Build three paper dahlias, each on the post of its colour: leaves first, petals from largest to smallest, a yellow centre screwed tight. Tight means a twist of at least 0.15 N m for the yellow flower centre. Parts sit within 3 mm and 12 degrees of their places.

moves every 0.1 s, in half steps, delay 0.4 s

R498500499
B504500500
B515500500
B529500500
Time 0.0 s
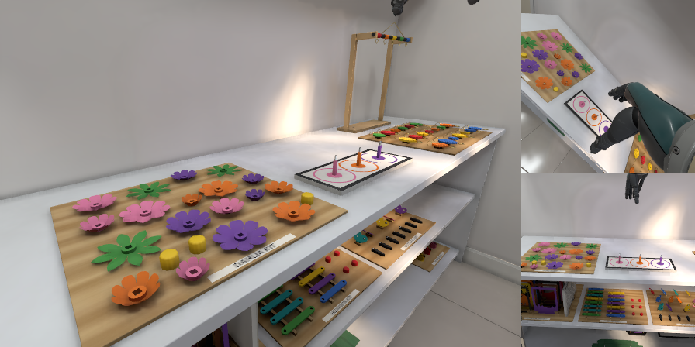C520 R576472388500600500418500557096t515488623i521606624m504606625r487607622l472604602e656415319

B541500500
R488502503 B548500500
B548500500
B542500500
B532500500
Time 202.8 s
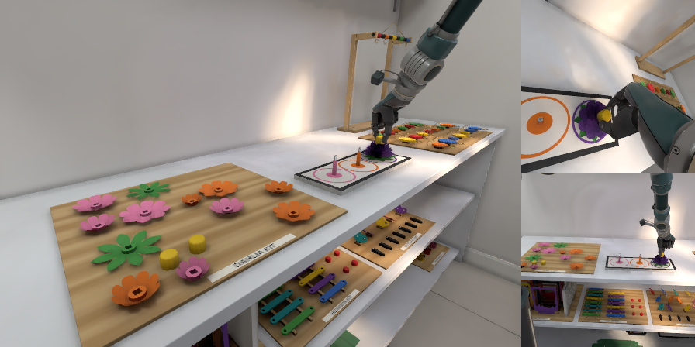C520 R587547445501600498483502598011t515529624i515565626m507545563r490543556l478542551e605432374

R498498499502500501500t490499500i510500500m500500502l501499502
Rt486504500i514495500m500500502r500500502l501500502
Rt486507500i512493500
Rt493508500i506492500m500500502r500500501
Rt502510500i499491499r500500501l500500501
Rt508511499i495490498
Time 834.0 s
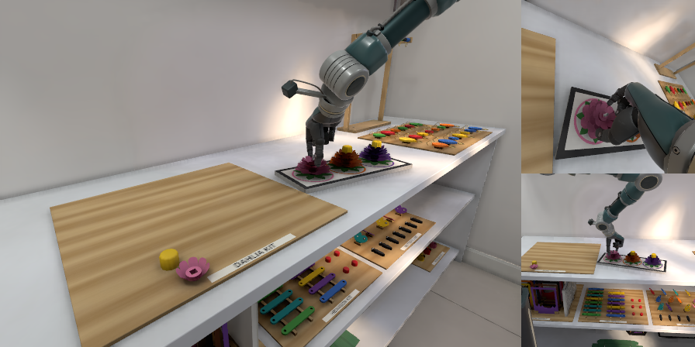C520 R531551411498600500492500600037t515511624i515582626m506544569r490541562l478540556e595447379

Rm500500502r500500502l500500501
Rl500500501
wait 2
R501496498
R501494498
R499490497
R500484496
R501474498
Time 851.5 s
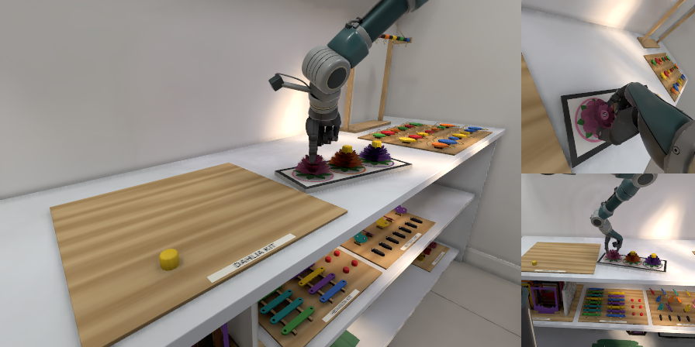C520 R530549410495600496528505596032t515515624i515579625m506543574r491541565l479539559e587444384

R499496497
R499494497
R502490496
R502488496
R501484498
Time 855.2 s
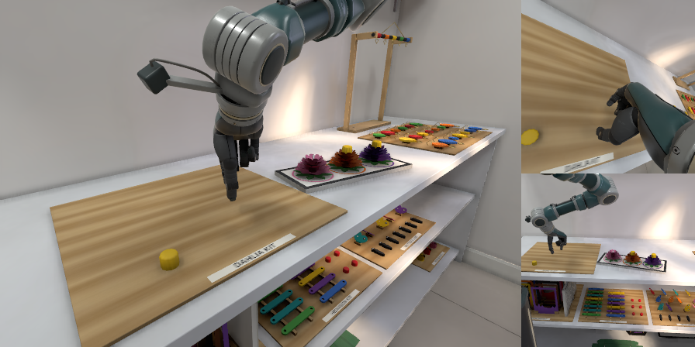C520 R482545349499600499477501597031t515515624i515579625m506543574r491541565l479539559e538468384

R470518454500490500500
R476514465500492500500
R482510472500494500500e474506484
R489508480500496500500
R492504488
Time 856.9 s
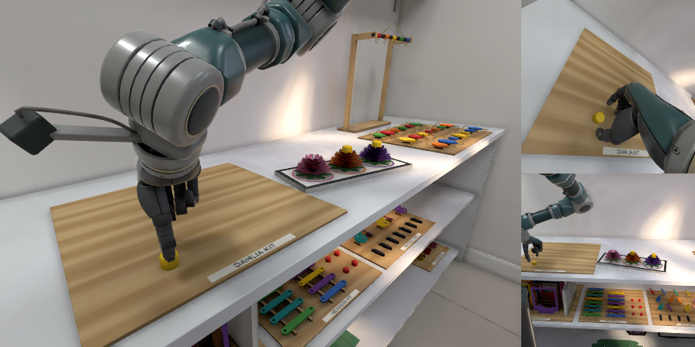C520 R464553325500600500458500591043t515508626i517588627m506543588r491541565l479539559e515479369

hold
hold
hold
hold
hold
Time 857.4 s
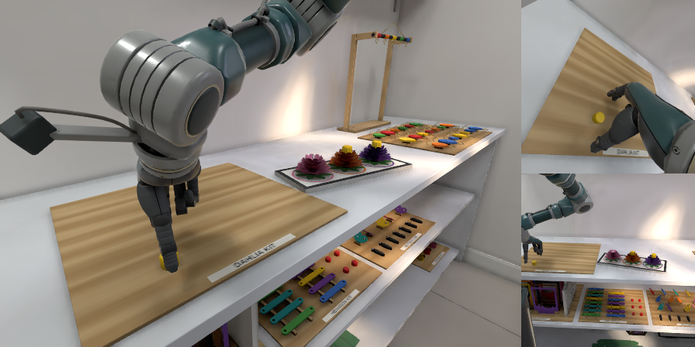C520 R464553325500600500458500591096t515489623i523602625m506604626r491541565l479539559e515479369

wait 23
Rt500508501i500498500m500498499
R501502498t500513501i500493500m500492499
R501506498t500516501i500490500m500488500
R501506498t500514500m500487500
R499506497t500513500i500492499m500487500
R499506497t500514500i500489500m500488500
R501506498t500513500i500489500m500488500
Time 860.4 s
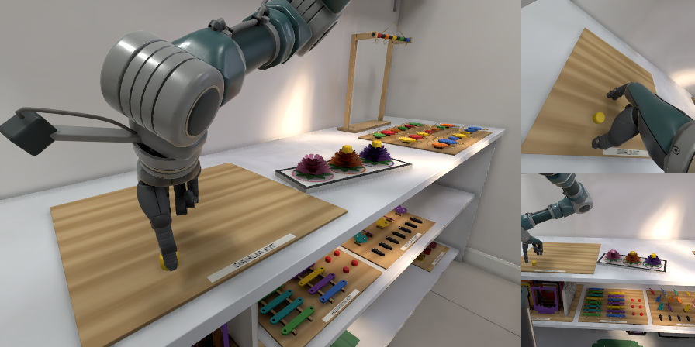C520 R464553325500600500458500591082t515500624i523595626m506599625r491541565l479539559e515479369

R501504498t500505500i500488500m500488500
R501504498t500502500i500489500m500489500
R501506498t500501500i500495500m500495500
R501506498t500502500i500496500m500497500
R501506498t500503500
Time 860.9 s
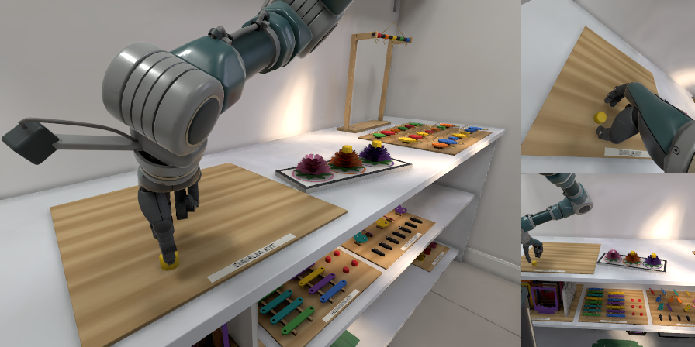C520 R464555325500600500458500591048t515518624i523582626m506581625r491541565l479539559e515480369

R501506498t501505499i500495499m500496499
R501506498t500501500i500499500m500499500
R501504498t500506499i500496499m500497499
R499504497t500499501i500501501m500501501
R499504497i500501500
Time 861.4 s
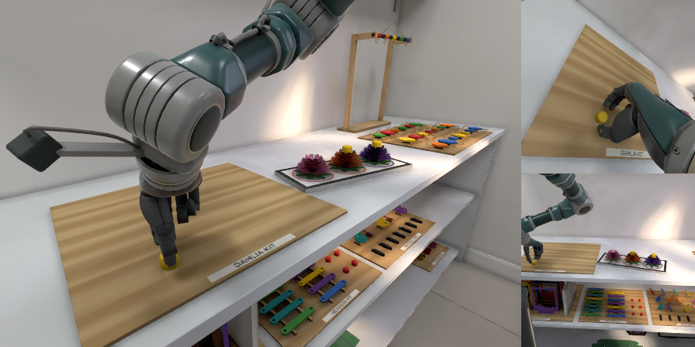C520 R464557326500600500458500591036t515522624i523572625m506572625r491541565l479539559e516480369

R499504497
R502504496t500499500
R502506496
R501506498
R499504497
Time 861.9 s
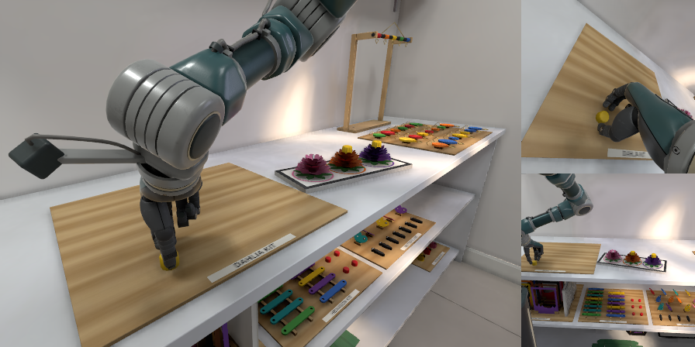C520 R464558326500600500458500591034t515522625i523571625m506571625r491541565l479539559e516481368

R501504498
hold
R501502498
hold
hold
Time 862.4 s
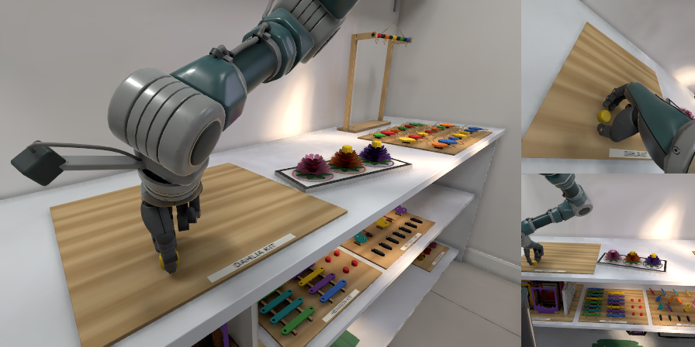C520 R464560326500600500458500591035t515522624i523572625m506572625r491541565l479539559e516482368

hold
Rt500505500i500496500m500495500
hold
Rt500505500i500496500m500495500
Rt500505500i500496500m500495500
Rt500504500i500496500m500495500
Rt500504500i500496500m500494500
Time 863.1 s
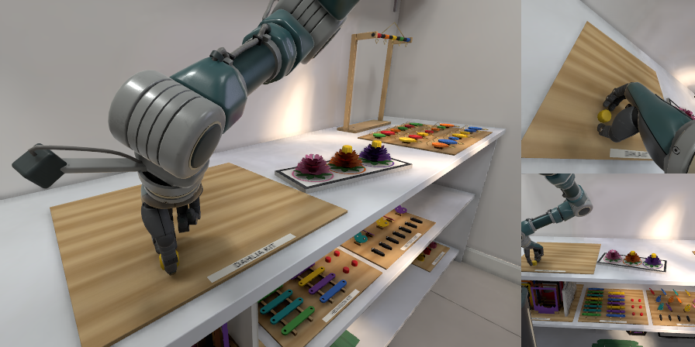C520 R464560326500600500458500591033t515523624i523571625m506571625r491541565l479539559e516482368

Rt500499499i500496500m500500499
Rt500502499i501500500m500498499
Rt500507498i500499499m500496498
R501500498t501511498i500499499m500495498r499500497l500500497
Rt500508499m500496499
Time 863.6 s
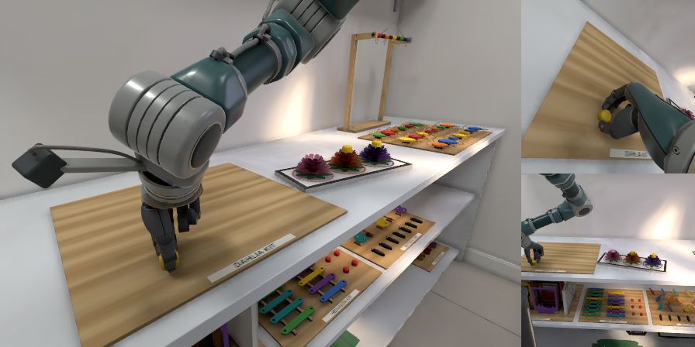C520 R464560326500600500458500591022t515528625i523565625m506564626r491541565l479539559e516482368

Ri499498500
Ri499497500m500495499r500500497l500500498
Rl500500498
Rr500500497l501501498
Rm500495498r500501498l501501498
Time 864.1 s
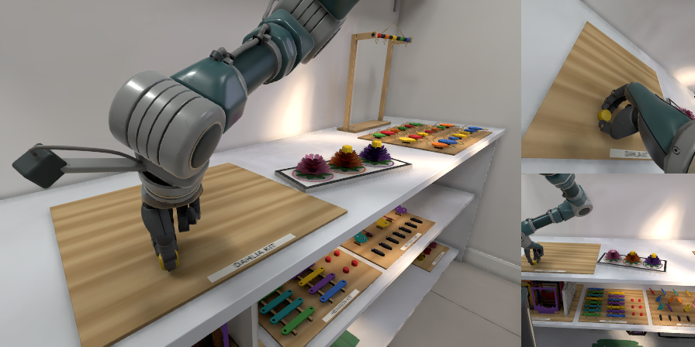C520 R464560326500600500458500591020t515529624i524564625m506564626r490541563l479540557e516482368

Rt500507498r500501498l500501498
Rt500508498r500501498
Rr500501498
Ri500497499l500500499
R501498498r500501499
R501496498l500501499
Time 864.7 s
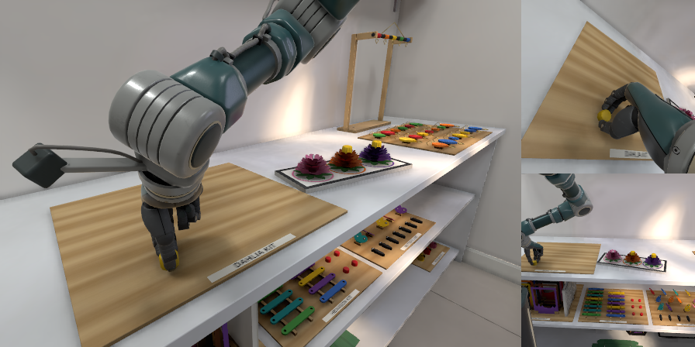C520 R464560326500600500458500591020t515529625i523564626m507564626r490541559l478541553e516482368

R501494498m500495498
R499488497i499497499r500501499
R499478497e495486506
R503470499t501509498
R504466502502502501500
R510462511502504501500
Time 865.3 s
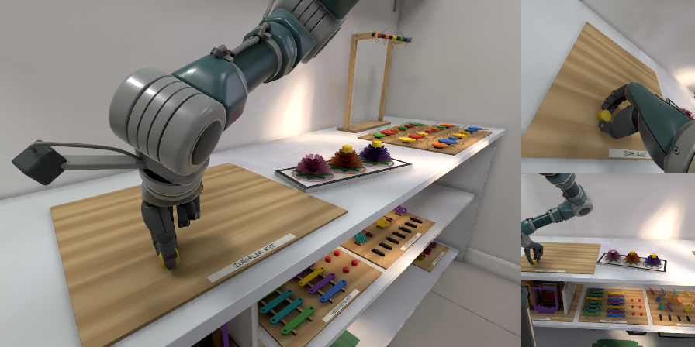C520 R464559326500600500458500591020t515529625i524563625m507564626r490543557l478542552e516481368

R522458525500506500500
R534458542500508500500e535466540
R542462552500508500500
R548466559501508498500
R552472565501508498500
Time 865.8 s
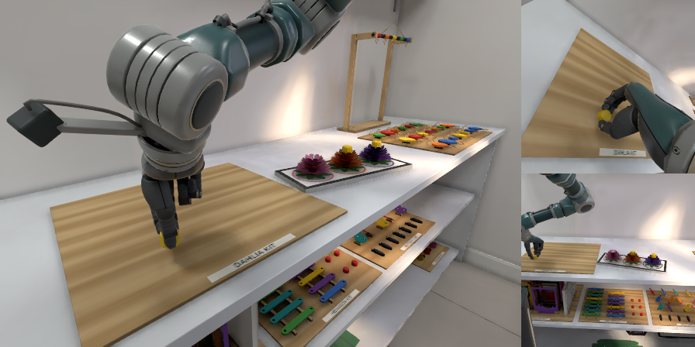C520 R466549329499600500460500592020t516529625i524564625m507563626r490543556l478542552e518477372

R555480569500508500500e578458542
R554486570500508500500
R556492571500508500500
R556496569500508500500e586460523
R556500569501510498500
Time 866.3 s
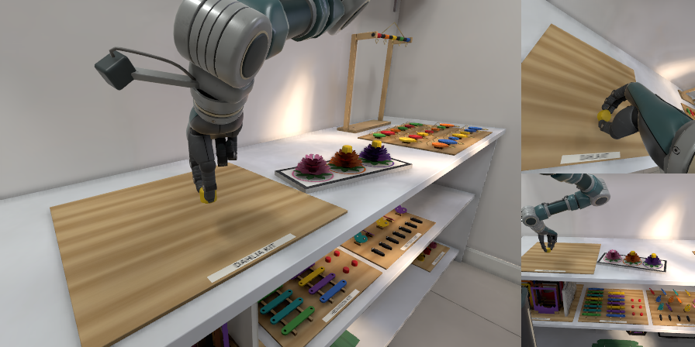C520 R478541343500600500466500594020t516529625i524564625m507563626r490543556l478542552e531469381

R554500570503510499500
R556500571502508501500
R556498569500508500500e583458500
R556498569500510500500
R554498570500510500500
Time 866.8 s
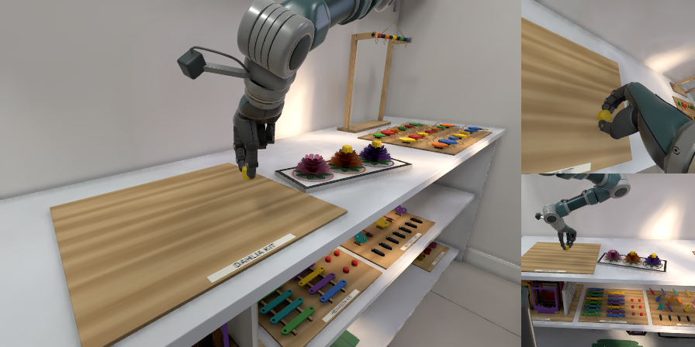C520 R494540365500600500475500597020t516529625i524564625m507563626r490543556l478542552e558457389

R556500571502510501500
R556498571502510501500
R555498569500510500500
R552500565500508500500
R548502559502508501500
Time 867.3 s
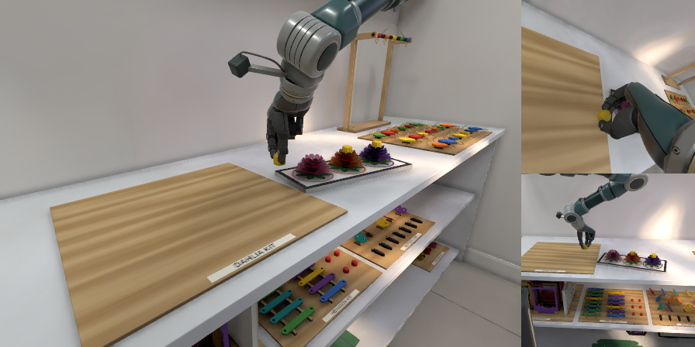C520 R510540384500600500483500599020t516529625i524564625m507563626r490543556l478542552e578448387

R542502552500508500500
R537504545500506500500
R531506538503504499500
R525506531503504499500
R520506524500504500500
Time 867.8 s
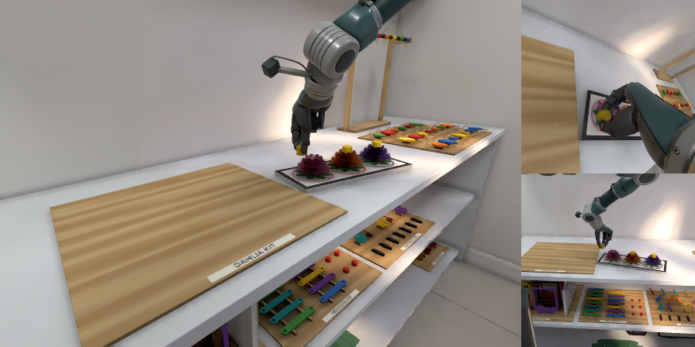C520 R523541401500600500491500600020t516529625i524564625m507563626r490543556l478542552e591442382

R515504516
R509502509
R505500504
hold
hold
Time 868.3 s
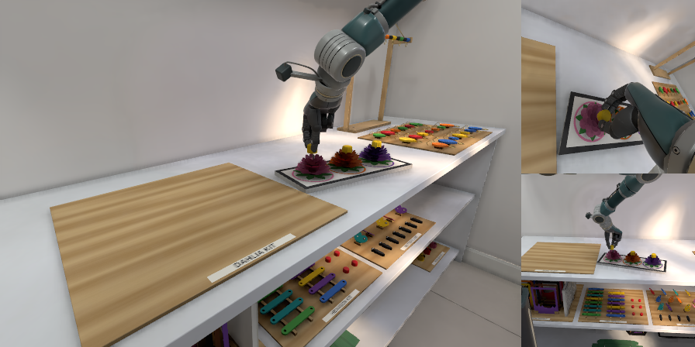C520 R530543410500600500494500600020t516529625i524564625m507563626r490543556l478542552e594440381

hold
hold
hold
R500498496
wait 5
R502500496
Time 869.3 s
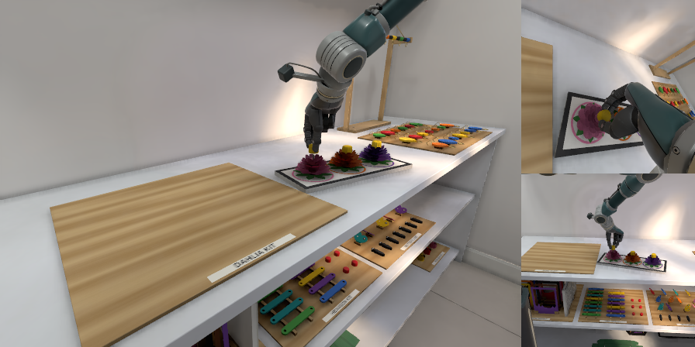C520 R530543411500600500495500600020t516529625i524564625m507563626r490543556l478542552e594440381

R502502496
R502504496
R501504498
R501504498
hold
R499502497
hold
R501502498
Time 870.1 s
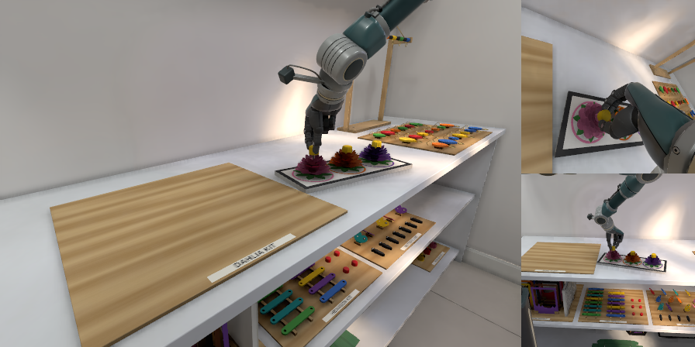C520 R530544411500600500495500600020t516529625i524564625m507563626r490543556l478542552e593440381

R501502498
hold
R501500498
R501502498
R502502496t499506498i500498499m499497499
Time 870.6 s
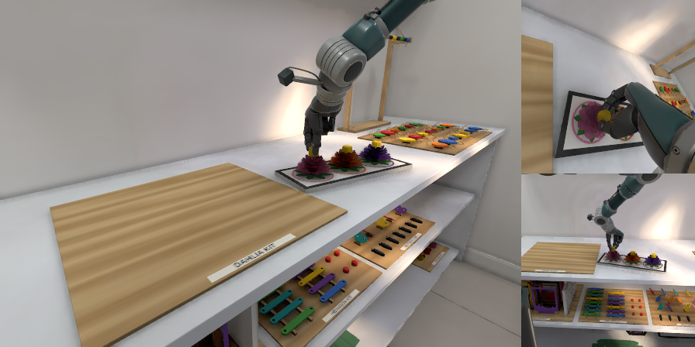C520 R530545411500600500494500600020t516529625i524564625m507563626r490543556l478542552e593441381

R502502496r500499501l501499501
hold
R499502497t500506499
hold
hold
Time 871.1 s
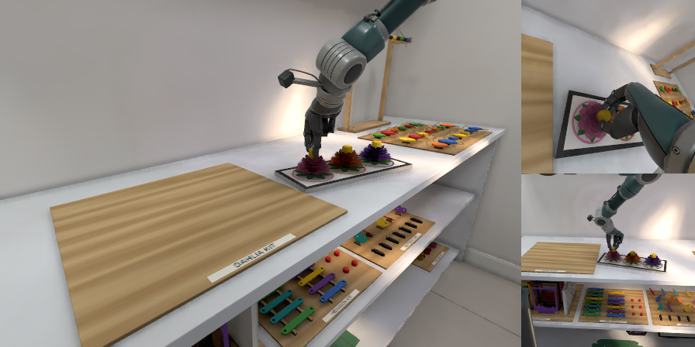C520 R530546411500600500495500600020t515529624i524564625m506564626r490543557l478542552e593441381

hold
R502500496500504500500
R502500496500508500500
R501500498500516500500
R501502498500528500500
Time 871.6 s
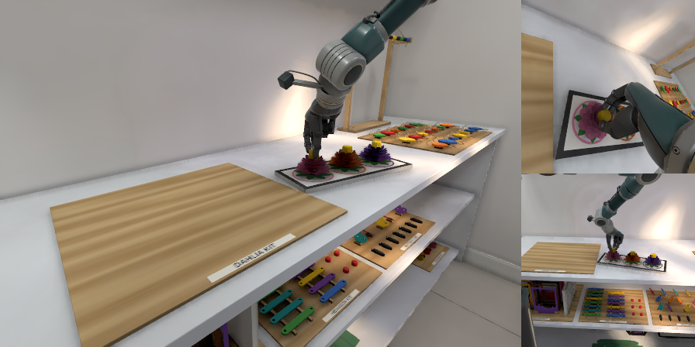C520 R530546411500600500495500600020t515529624i524564625m506564626r490542558l479541552e592441382

R501502498500536500500
R501500498500538500500
R501500498501538498500t502507498i499497499m500495498
R502502496501538498500t502508498i499496499
R502502496500538500500t502509498r499501499l500501499
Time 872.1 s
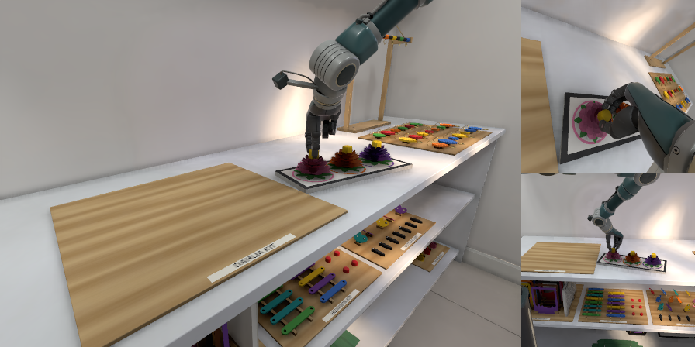C520 R530547411500600500514500599020t514529624i524564625m506564626r490542558l479541552e589443383

R501500498500538500500
R501500498500538500500
R502500496501538498500r500500499l500500499
R502500496501538498500
R502500496500538500500
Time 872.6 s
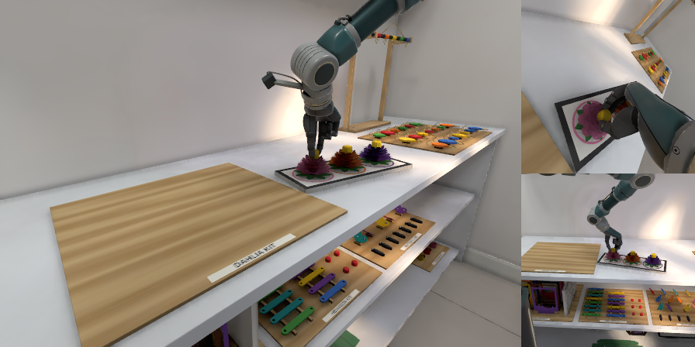C520 R530547411500600500547500588019t515529624i524564625m506564626r490543557l478542552e583447385

R501500498500538500500t501508498
R501502498500538500500t501507498i499497499m500496499
R502500496500538500500t501506498r500500501l501500501
R502500496500538500500t501507498
R501500498500538500500t501509498i500496499
